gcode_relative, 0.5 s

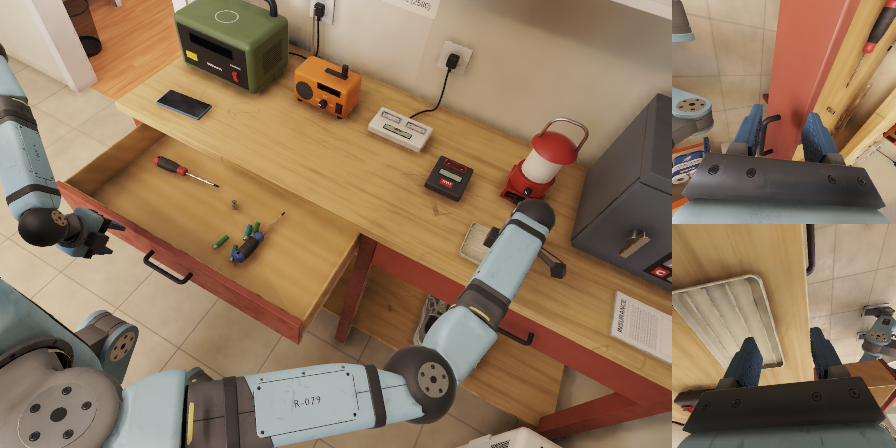R 708 -686 194, 0 0 -100, -100 2 0, 60. L 338 112 123, 50 0 -87, 87 0 50, 50. Camera 115 -524 948, 54 21 -82, 48 -87 9

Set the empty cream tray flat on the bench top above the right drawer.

T1 G91 G1 X-32.5 Y1.0 Z53.4 A0.0 B0.0 C0.0 S60.0
